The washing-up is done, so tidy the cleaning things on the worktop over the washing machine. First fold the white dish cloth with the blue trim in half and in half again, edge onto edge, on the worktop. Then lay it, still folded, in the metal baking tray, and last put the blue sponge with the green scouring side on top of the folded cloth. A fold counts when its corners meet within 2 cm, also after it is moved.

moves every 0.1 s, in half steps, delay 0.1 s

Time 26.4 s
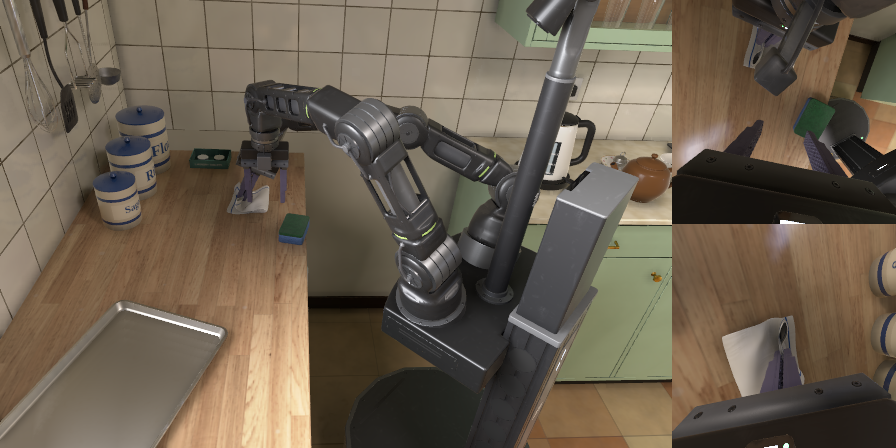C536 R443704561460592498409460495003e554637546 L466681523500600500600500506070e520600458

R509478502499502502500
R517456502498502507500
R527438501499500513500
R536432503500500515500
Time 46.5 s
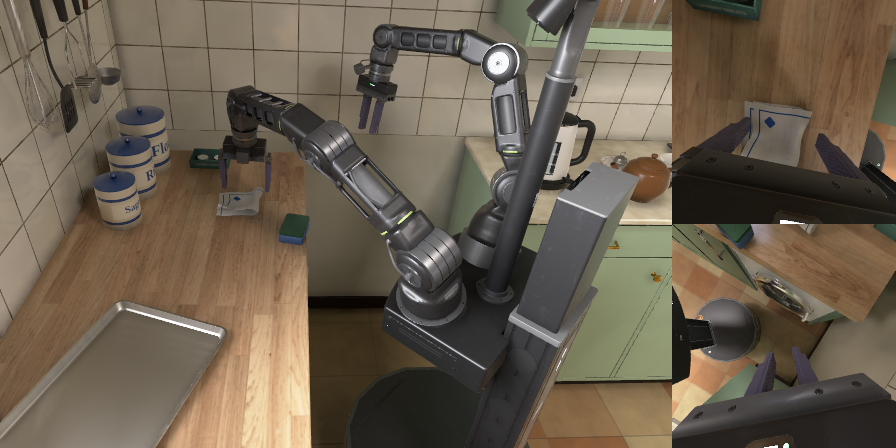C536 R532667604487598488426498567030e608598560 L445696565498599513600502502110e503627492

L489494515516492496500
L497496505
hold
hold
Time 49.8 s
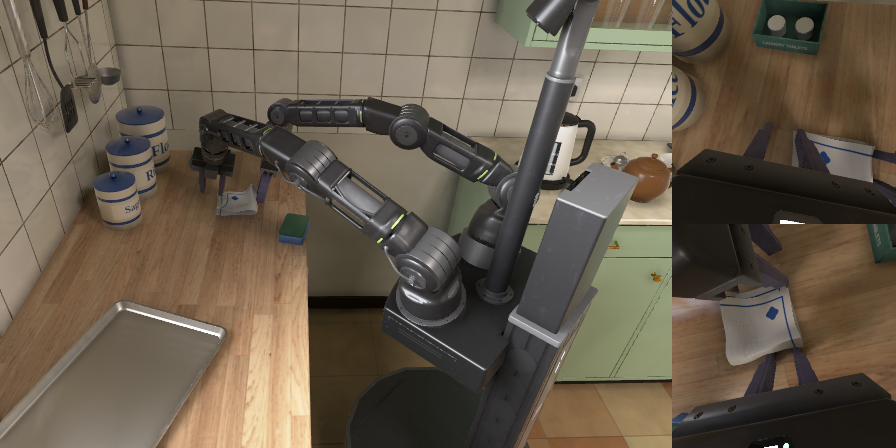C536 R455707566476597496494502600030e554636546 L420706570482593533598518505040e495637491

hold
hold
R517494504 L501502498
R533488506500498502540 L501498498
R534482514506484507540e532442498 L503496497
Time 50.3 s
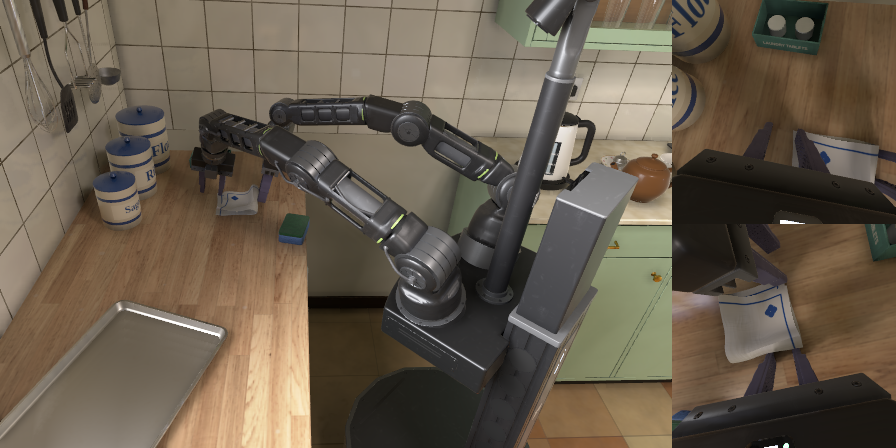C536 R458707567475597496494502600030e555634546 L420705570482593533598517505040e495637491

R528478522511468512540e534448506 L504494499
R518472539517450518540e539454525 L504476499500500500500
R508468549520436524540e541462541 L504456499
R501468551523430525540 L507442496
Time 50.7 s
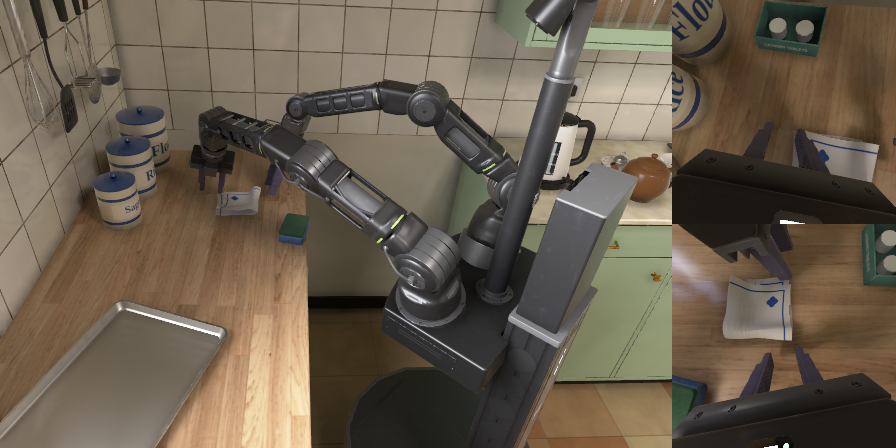C536 R462702573466594497465490593042e563621548 L419702569482593533598517505040e496637491

R493470545523428527534 L516440490498500500520
R479478538523428527500 L536452470492498494500
R465482534523430527500 L558468450484498487500
R449490525523430527500 L569482439482498486500
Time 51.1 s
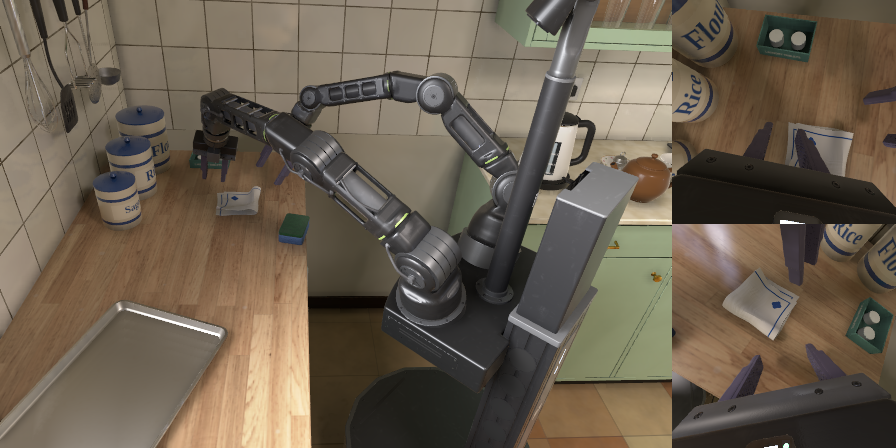C536 R458696583451587490427465559078e570619560 L425691565484594529599515505040e498631489

R443496519523432525500 L576488433480498485500
R450498513518446522500 L575490431480498485500
R463498509513460517500 L572490434482500484500
R482498502506478509500 L560490445484500487500
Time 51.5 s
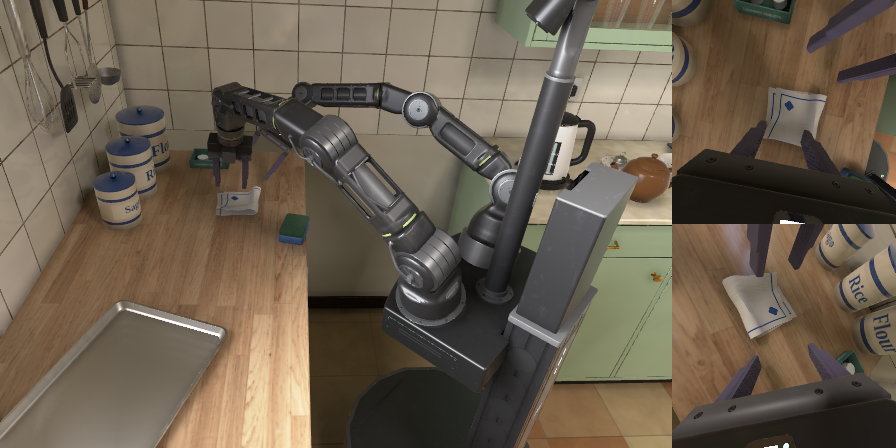C536 R447695587444580479417446516081e565634569 L440689551494599515600505505060e503618481

L544492462489498490500
R501498498500500502500 L524496480
L509498494497500497500
L504500499
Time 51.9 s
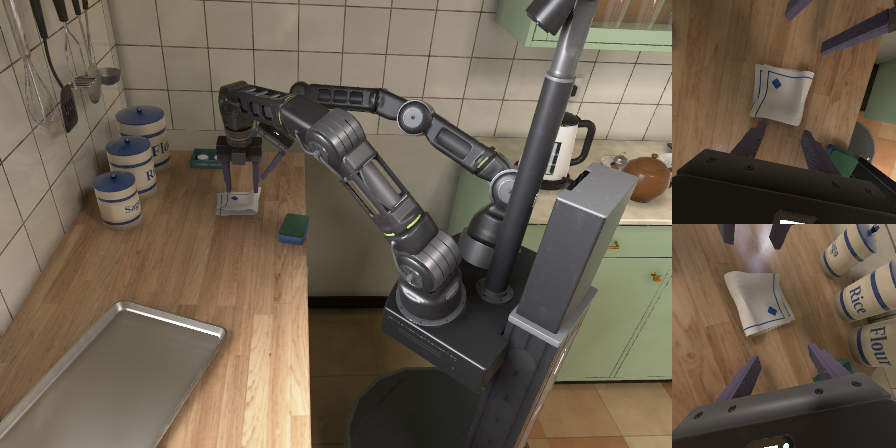C536 R445695587443579477418444510081e562640569 L447687544499600509600500506060e506613477

hold
R504498499
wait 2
R504498499 L504498501
hold
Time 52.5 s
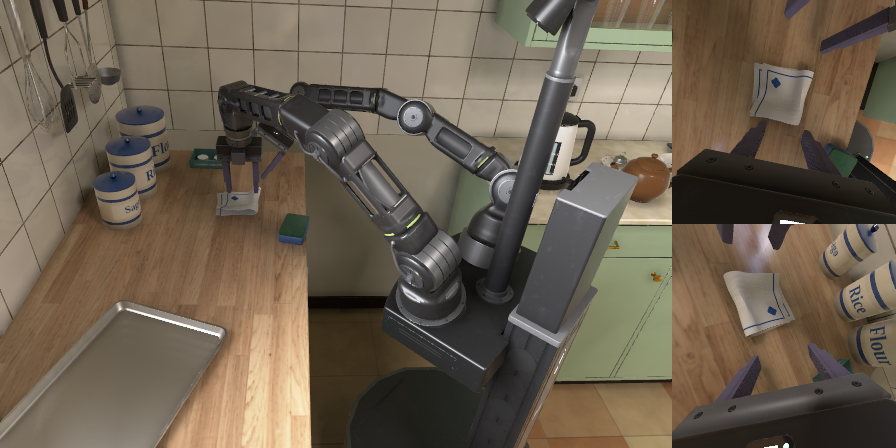C536 R445696587443579477418444510081e562640569 L447688544500600509600500506060e506613477

hold
hold
R501498510500500500530 L505506521501500504460
R497498521 L509512543500500506460
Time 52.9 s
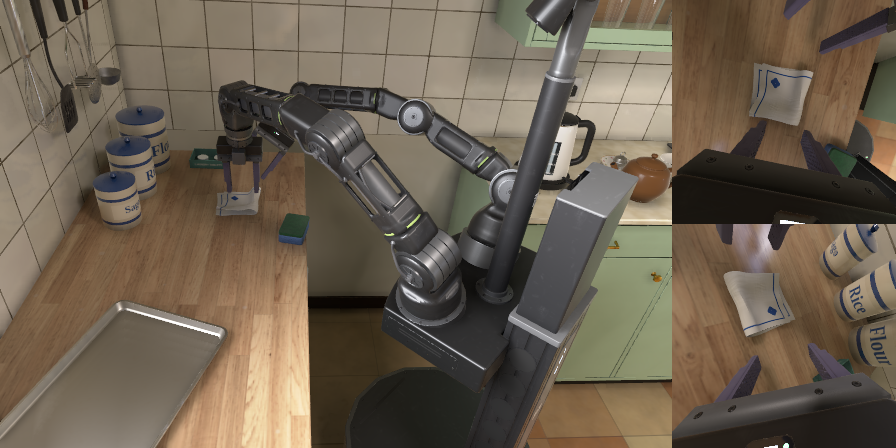C536 R445695587443579477418444510081e562640569 L447688545499600509600500506060e506613477

R494500526 L514520564500500508460
R497500519e471582485 L515524575502500510500
R502500508e486546493 L516528570502502510500
Re497518497 L512528557502502510500
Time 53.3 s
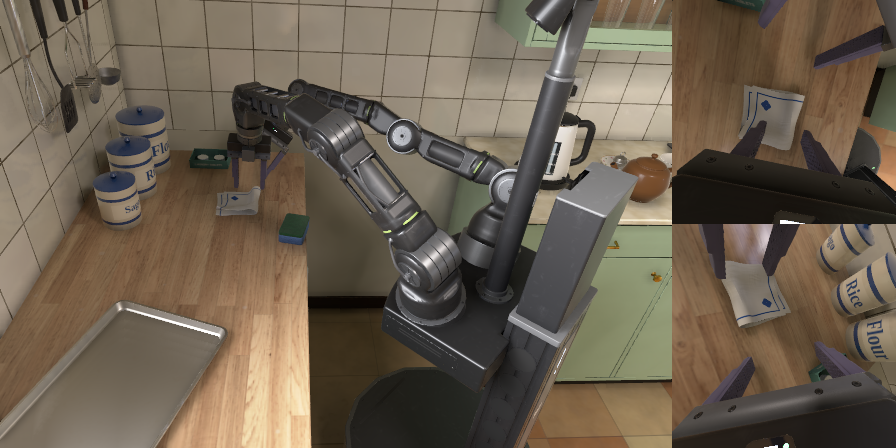C536 R444695592443579477418444510106e556653567 L450693559494599509600506505060e507617485

L509530535501500506500
L504530516500500502460
L501524504500500500463
L500516500
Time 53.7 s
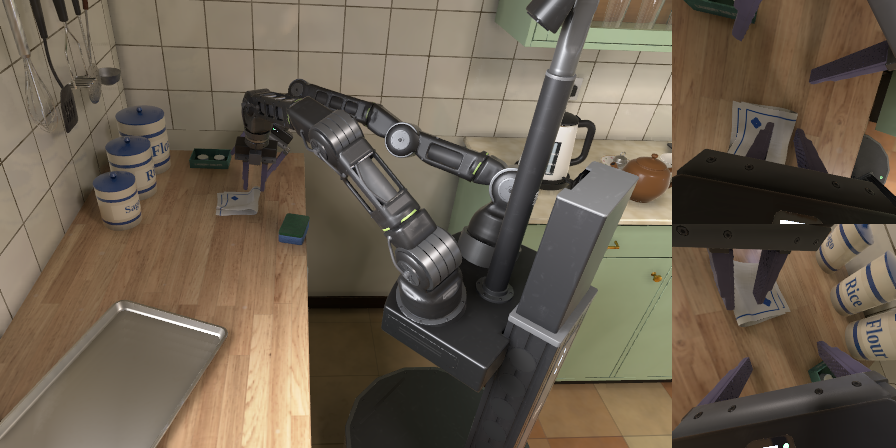C536 R444695593443579477418444510110e556655567 L451700566491599509599509505027e507620491

L495512497
L493512496
L495510497
L500508500500500502497
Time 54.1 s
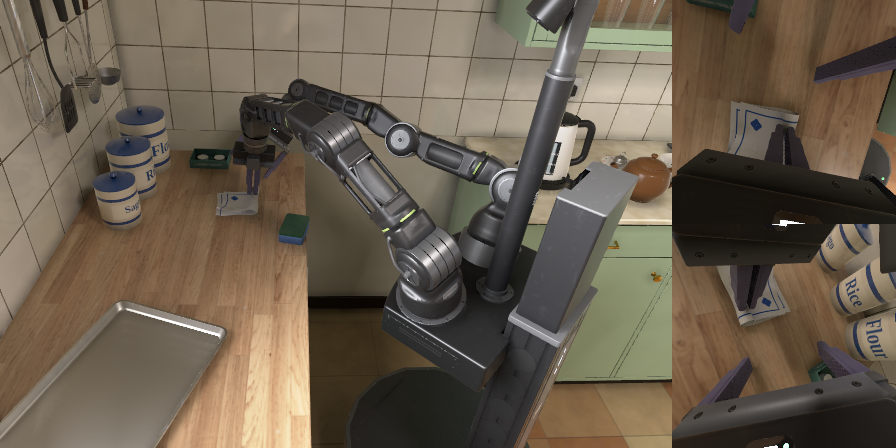C536 R444695592443579477418444510110e556655567 L450703566491599509599509505006e506621492

R506498499 L508506500
L516506500500500500507
L518508499
L516506500
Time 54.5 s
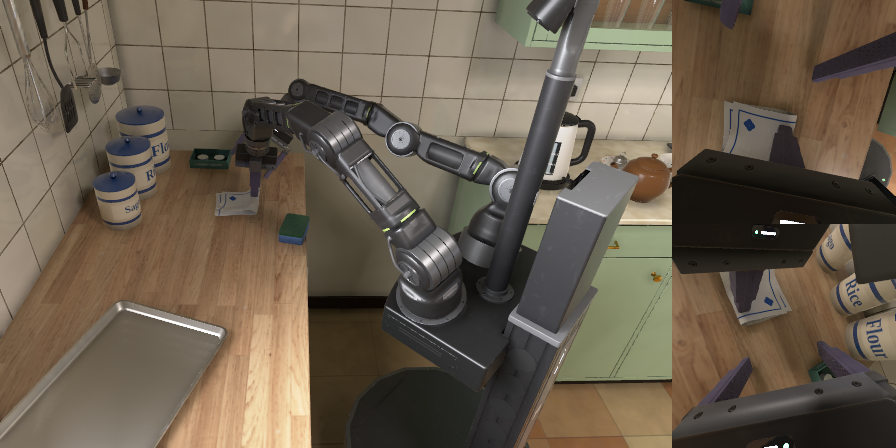C536 R444695593443579477418444510110e556655567 L452705566490599510599509505000e506621491

L510504499
L506504499
L504506499
L501506498500500500513
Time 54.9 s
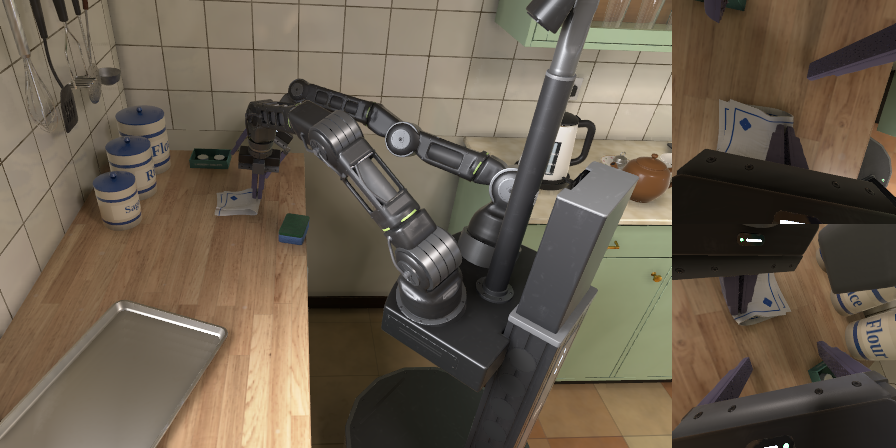C536 R444695593443579477418444510110e556655567 L453706566490599510599509505004e507620491

L495504497
L489500499500500500517
L487496499
L489496499500500500517
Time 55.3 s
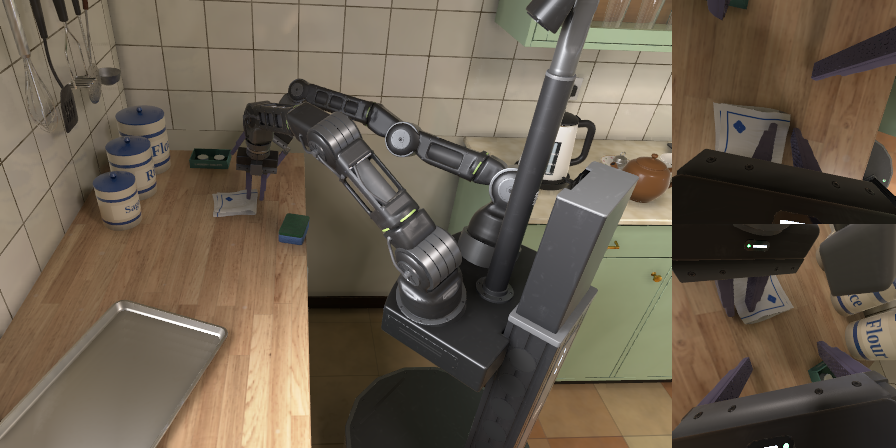C536 R444695593443579477418444510110e556655567 L451707566490599510599509505029e506621492

L489498499
L487498499500500500517
L487496497
L489498497501500498516
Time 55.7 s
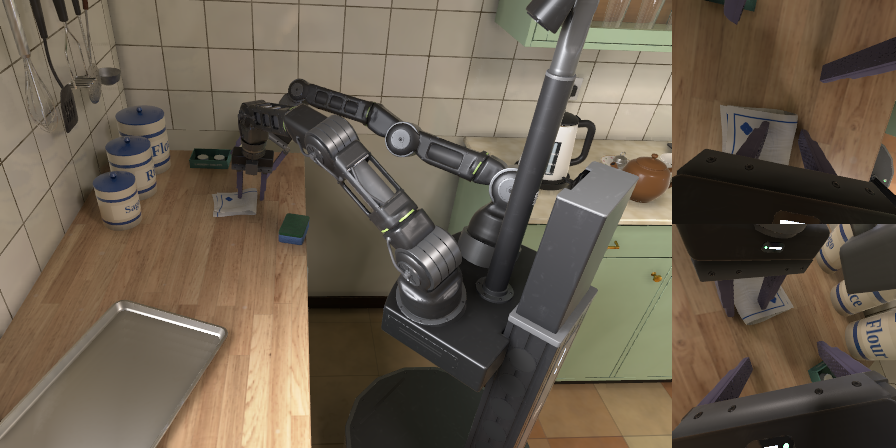C536 R444695593443579477418444510110e556655567 L448707566491599509599509505055e505623492

L489498497
L487498499501500498516
L488498501
L489498499500500498517
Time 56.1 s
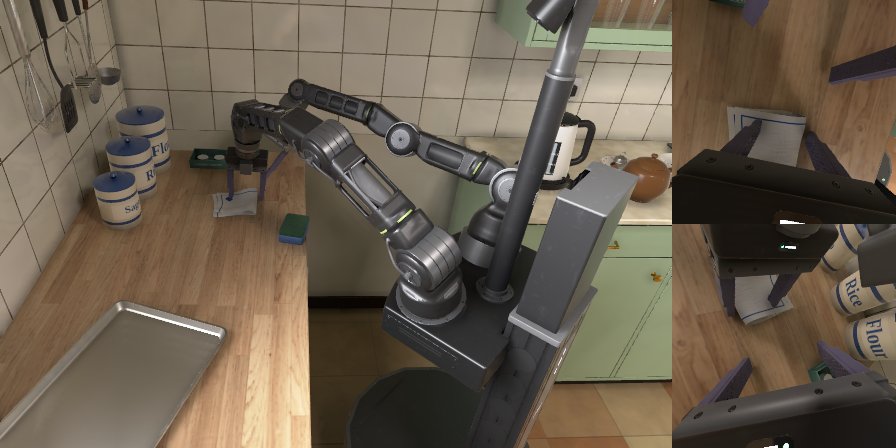C536 R444695593443579477418444510110e556655567 L445707566493599510600507505079e503626493

L489498497500500498500
L487498497500500498517
L487500499
L489498499
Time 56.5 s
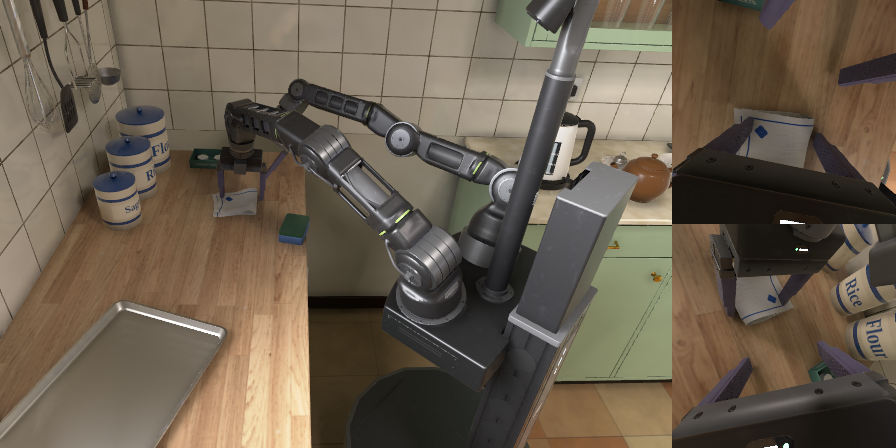C536 R444695593443579477418444510110e556655567 L442707565494599510600505505105e502630495

hold
L501494498
L502478500
L501460498
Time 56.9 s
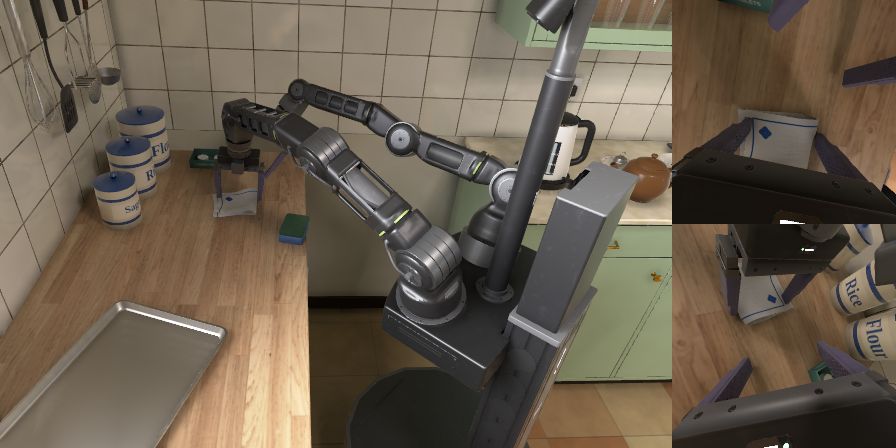C536 R444695593443579477418444510110e556655567 L441705565494599510600505505105e501631495

L506450492
L510446481501500498500
L514454459501500496500
L518464440500500494500
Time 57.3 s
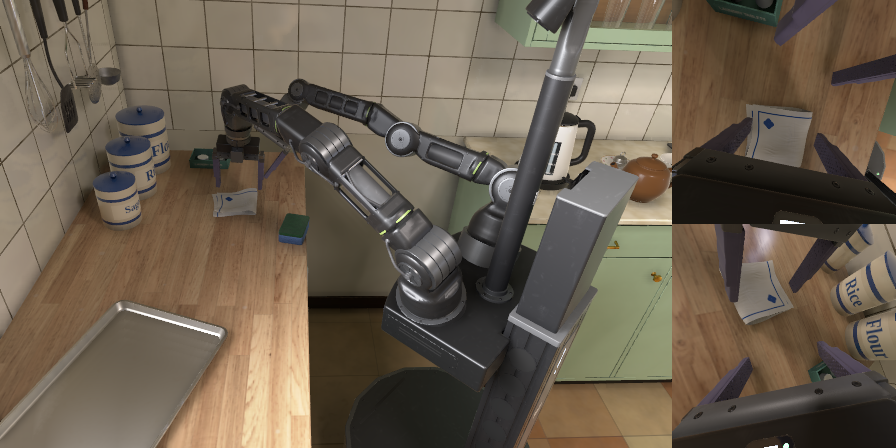C536 R444695593443579477418444510110e556655567 L441695563495599511600504505105e502628494

L517474444500500494500
L512482458
L507492480
L504496493
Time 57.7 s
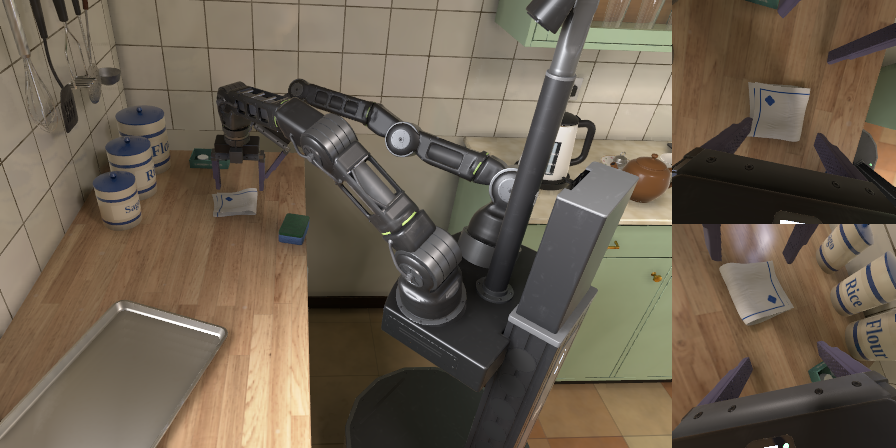C536 R444695592443579477418444510110e556655567 L444690552498599511600501505105e504618483

hold
hold
L512512515496498499460
L524528531494496500500
L531540542492494500500
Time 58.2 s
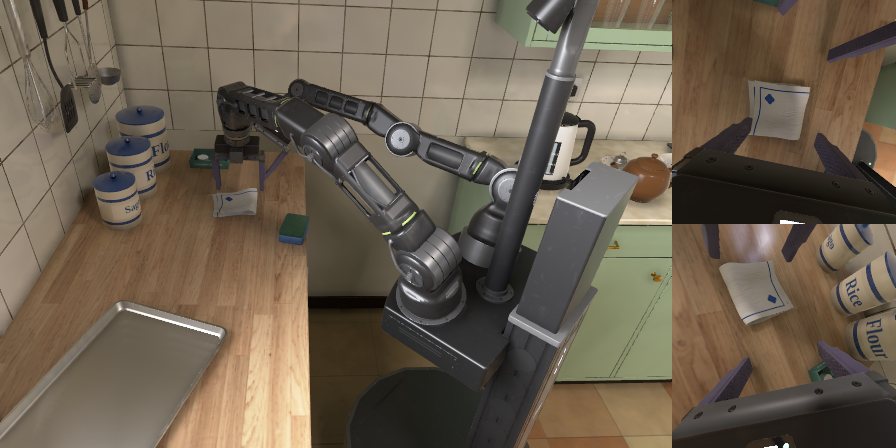C536 R444695592443579477418444510110e556655567 L445692553499600510600501506105e503619484

L529544540492494500500
L522542530494498501500
L512538514
L507536502
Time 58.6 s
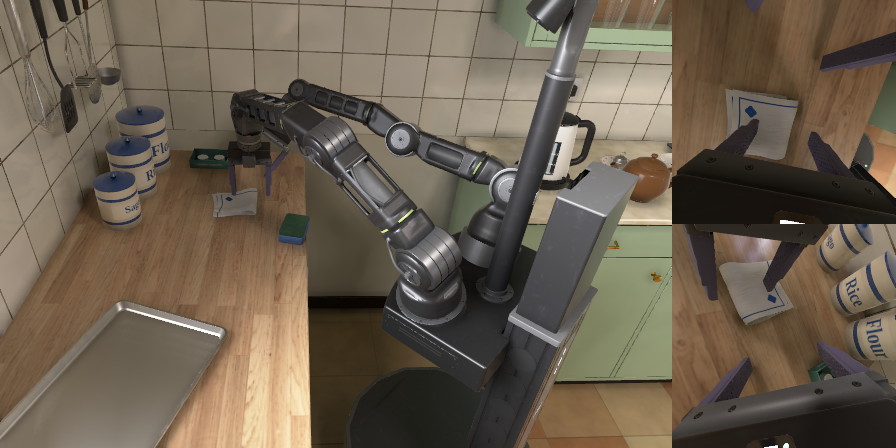C536 R444696593443579477418444510110e556655567 L450701561499600504600501509080e504624493

L502532500
L502518500
hold
hold
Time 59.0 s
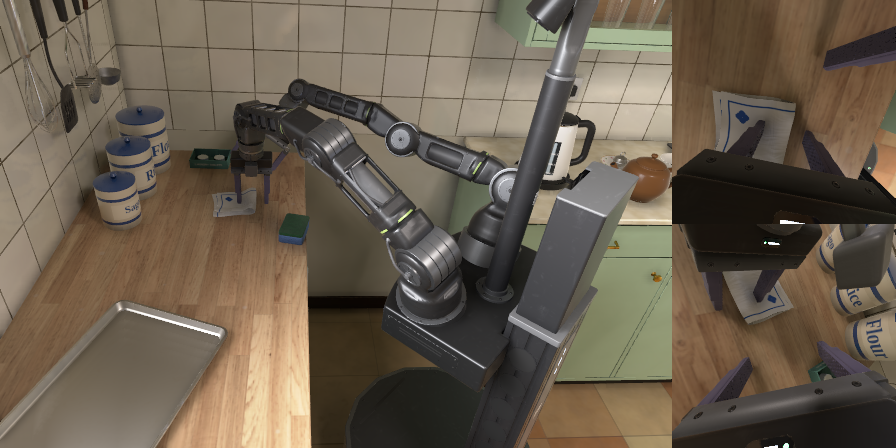C536 R444695593443579477418444510110e556655567 L451708562498600504600501509065e504625493

L501500498500500500490
hold
hold
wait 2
L504500499
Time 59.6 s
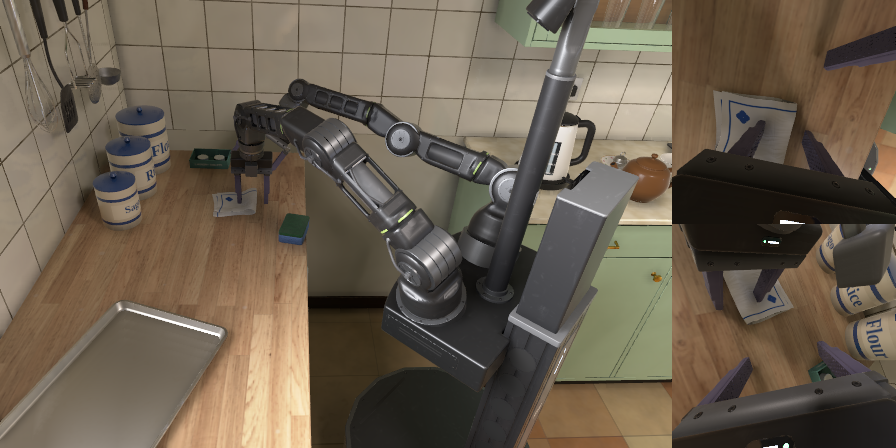C536 R444695593443579477418444510110e556655567 L451708562498600504600502509059e504625493

L504500499500500500490
L500500498
L496500499500500498487
L491500498
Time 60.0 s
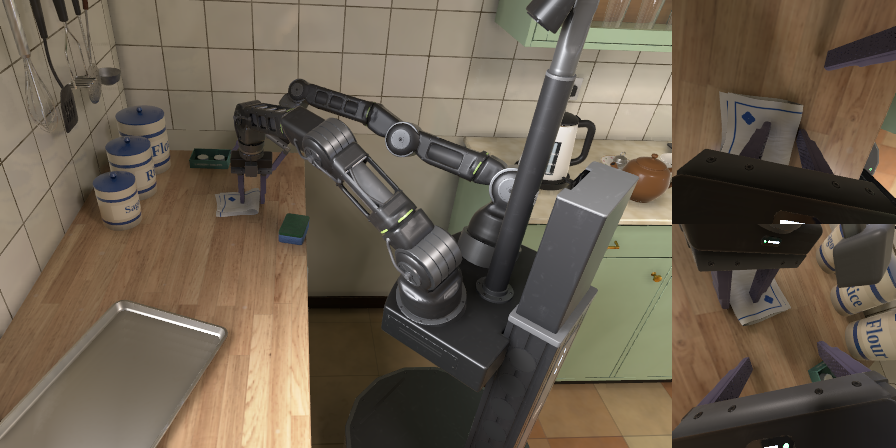C536 R444695593443579477418444510110e556655567 L450708562498600504600502509045e504625493

L489500499500500500490
L489500497500500500490
L489500497500500500490
L489500499500500500490
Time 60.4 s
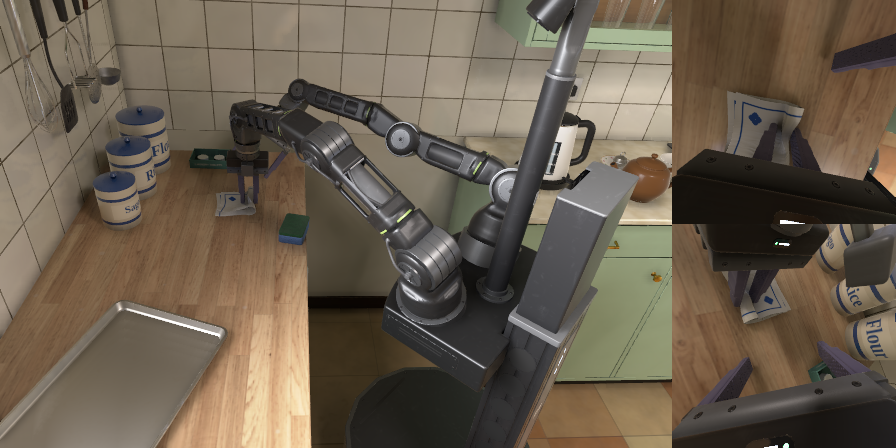C536 R444695593443579477418444510110e556655567 L448708561498600503600501509025e503628494

L489502499500500500491
L489500497500500500492
L489502497500500500493
L489502497502500500493
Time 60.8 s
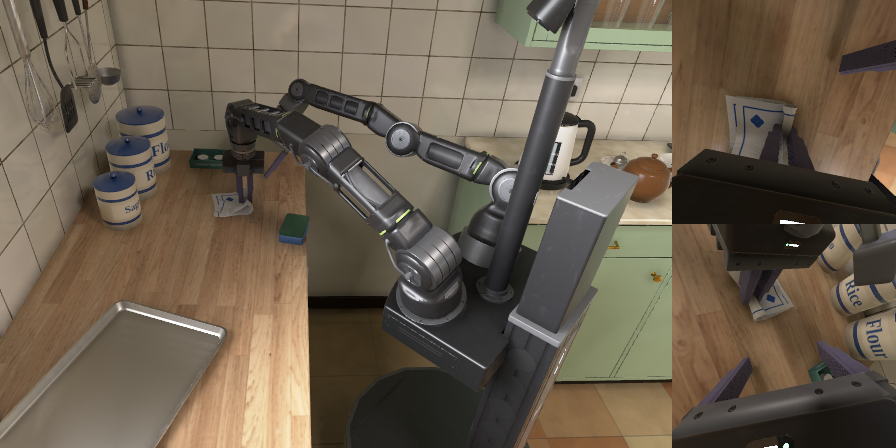C536 R444695593443579477418444510110e556655567 L445707561499600503600501509013e501631495

L489502497502500500494
L493502498500500500494
L500502498500500502494
hold
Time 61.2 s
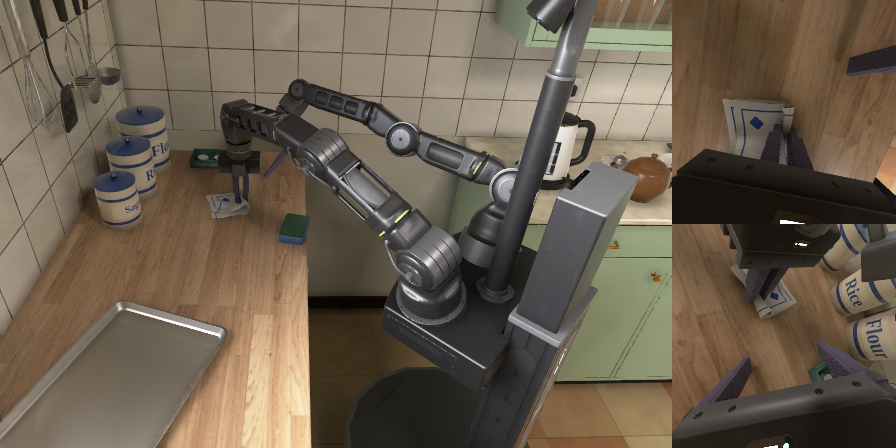C536 R444695593443579477418444510110e556655567 L443707561499600504600501509012e501632496

L502502500500500500500
L502502500
hold
hold
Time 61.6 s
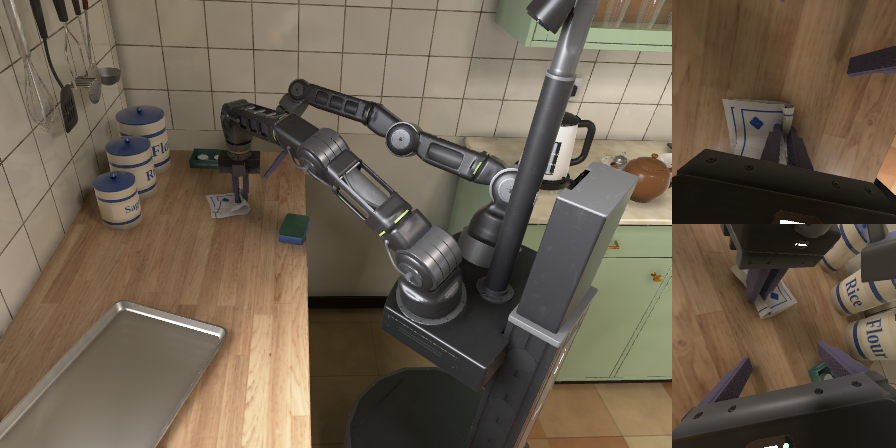C536 R444695593443579477418444510110e556655567 L443707561498600504600501509012e501632496

R519490501499506496500e522440515 L500480498501502504500
R538482503498510490500e544402520 L498460499502504508500
R567468506496516484500e551394516 L498436499503506514500
R588460506497522478500e557396506 L495420497502510518500
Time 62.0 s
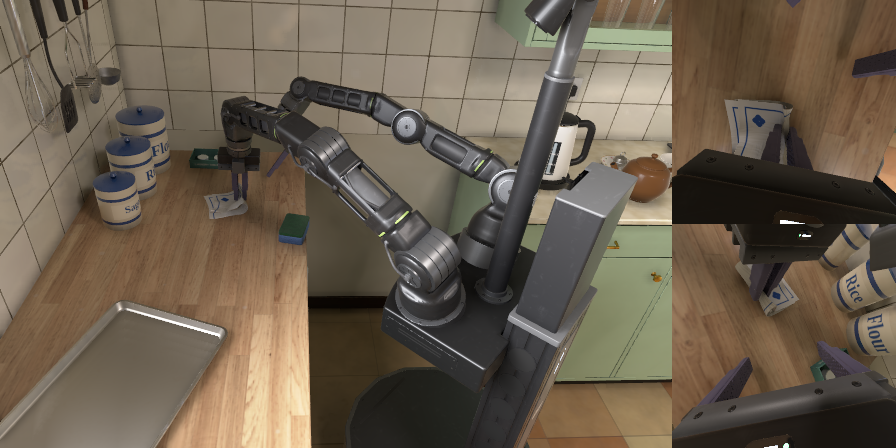C536 R449693593446581479416448515110e564637570 L442702561495600505600505507012e503627493

R605456508495526472500e558408493 L494410493503512520500
R612456509495528470500 L491410490503512522500
R613456506495528470500 L485420473503510522500
R616460503493526473500 L480430447503510520500
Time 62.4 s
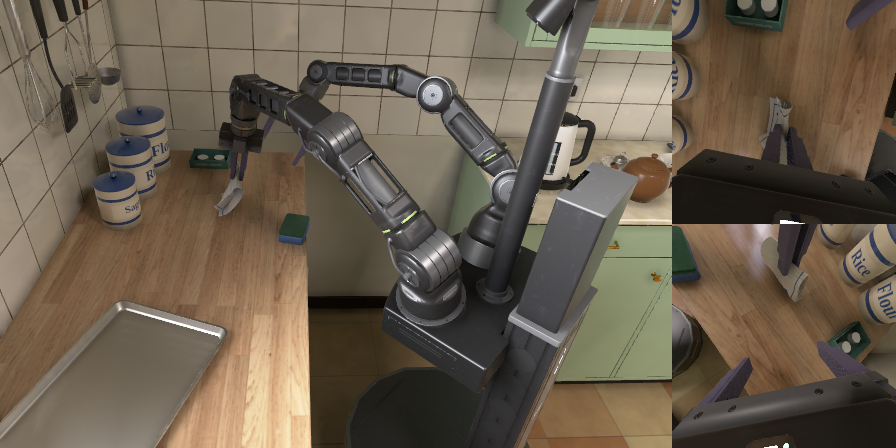C536 R468684595456589485413463532110e574621569 L440685560482598508598518500011e507619489

R617464499494524475500 L475450418502510516500
R619468497496522476500 L471472394501510512500
R618470495496520476500 L468488382501510510500
R618472495494520477500 L467494378501508510500
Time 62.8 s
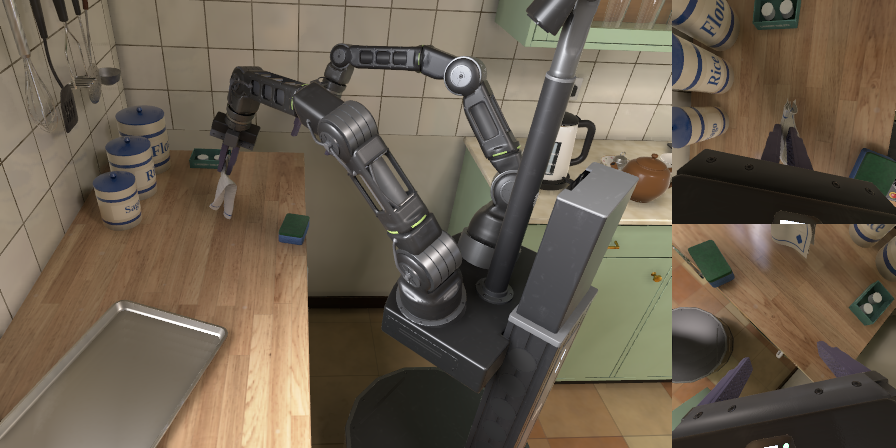C536 R496675595471595488416481551110e593605564 L433674540469594512594532492011e513605468

R616474495494520477500 L467496378499508513500
R612474494495518479500e550474479 L469494378499508513500
R592478495496516483500e539480482 L469494380499508511500
R565484496498512486500e527490493 L469496380499508511500
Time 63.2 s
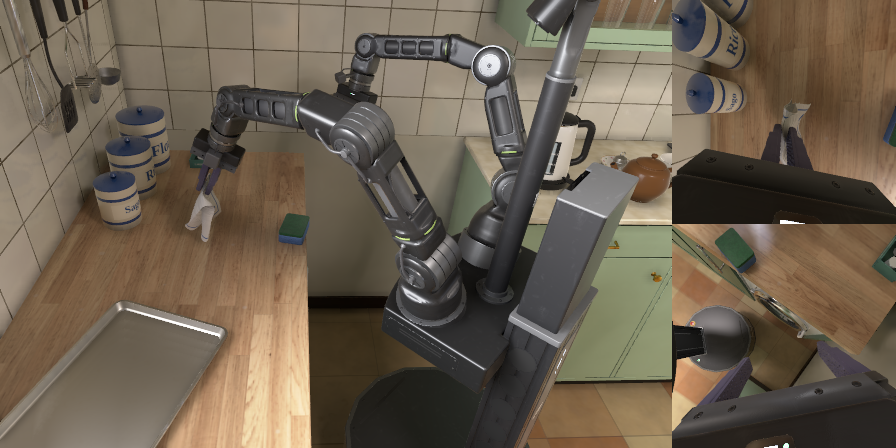C536 R521670594483598488423495564110e606598560 L426673513462591515590540486011e520600451

R539490498499506490500e512496499 L468496380501508510500
R516496500 L468494380501506510500
L469494378499508513500
L469494378499508513500
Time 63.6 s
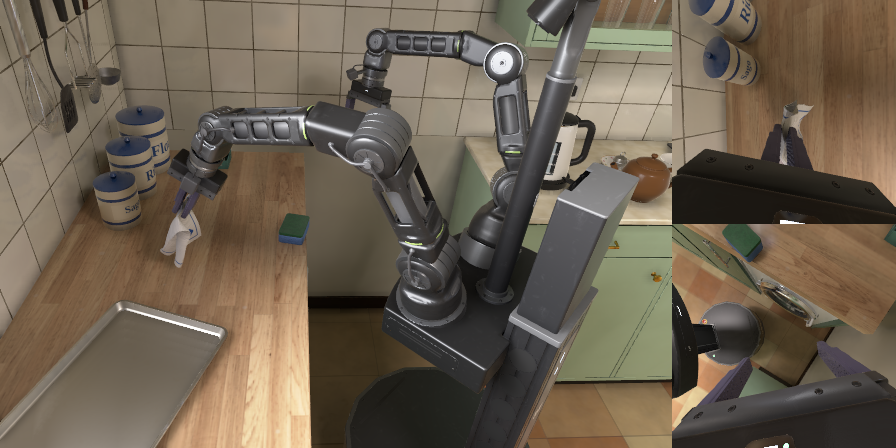C536 R527668594488599488426499567110e609597559 L419673490456588517587546481011e524598444

L469496380499508513500
L468498380499508511500
L468502382501508510500
L469508384501506510500
